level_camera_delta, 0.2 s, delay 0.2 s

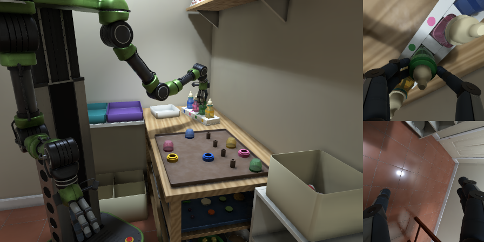R -268 520 553, 46 73 -50, 50 -68 -54, 126, tips 0 -75 146, 12 74 147, -12 74 147. L 150 424 1653, 0 100 -1, 47 0 88, 46, tips 0 31 145, 12 -33 146, -12 -31 146. Base. Camera 1350, 0 32 95, 100 0 0

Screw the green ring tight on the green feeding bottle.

R500500500i500500500m500500500 L500500501500488500485t500491498i500508499m500508499 B500500500
